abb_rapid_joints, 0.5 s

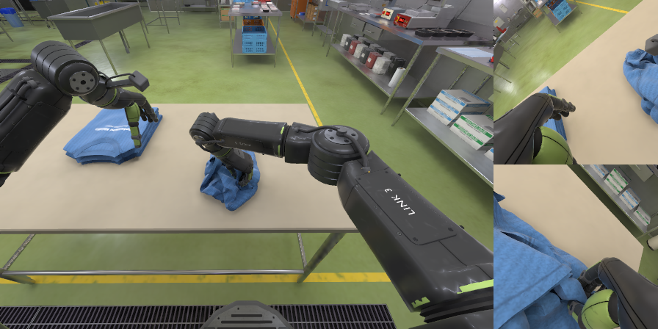R joints 86 -7 -96 61 -105 106 -33, 512 35 853, -3 17 -98, 17 -97 -17, 0, tips 16 46 121, 21 60 125, 4 58 124, -13 55 122, -27 57 109. L joints 74 53 -48 104 61 -92 39, 536 283 1024, 0 0 -100, -100 0 0, 96, tips 15 12 123, 21 -106 124, 4 -106 125, -13 -107 122, -28 -104 102. Torso joints 364. Base. Head 0 46. Camera 104 2 1334, 69 0 -72, 0 -100 0
T_ROB_R: MoveAbsJ [86.4,-6.6,-96.4,60.9,-105.1,105.5,-33.4], vmax, fine, tool0;
T_ROB_R: g_MoveTo 0.0;
T_ROB_R: Set_thumb [16.2,45.6,120.9];
T_ROB_R: Set_index [21.4,60.3,125.3];
T_ROB_R: Set_middle [4.2,57.6,123.9];
T_ROB_R: Set_ring [-12.6,55.1,121.9];
T_ROB_R: Set_little [-27.4,57.0,109.4];
T_ROB_L: MoveAbsJ [73.6,53.4,-48.4,103.7,60.8,-91.7,38.6], vmax, fine, tool0;
T_ROB_L: g_MoveTo 96.0;
T_ROB_L: Set_thumb [15.0,12.0,123.1];
T_ROB_L: Set_index [21.1,-105.6,124.2];
T_ROB_L: Set_middle [4.0,-106.2,125.3];
T_ROB_L: Set_ring [-12.6,-106.9,121.5];
T_ROB_L: Set_little [-28.2,-104.4,102.2];
Set_torso [364.1];
Set_base [0.0,0.0,0.0];
Set_head [-0.1,45.9];

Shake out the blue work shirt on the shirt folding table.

T_ROB_R: MoveAbsJ [87.5,-4.7,-95.3,64.3,-106.3,107.3,-34.9], vmax, fine, tool0;
T_ROB_R: Set_thumb [19.3,66.5,109.9];
T_ROB_R: Set_index [19.8,41.1,118.4];
T_ROB_R: Set_middle [4.9,49.4,121.3];
T_ROB_R: Set_ring [-12.6,53.1,121.9];
T_ROB_R: Set_little [-27.4,53.9,109.4];
T_ROB_L: MoveAbsJ [73.7,53.3,-48.4,103.7,60.8,-91.8,38.7], vmax, fine, tool0;
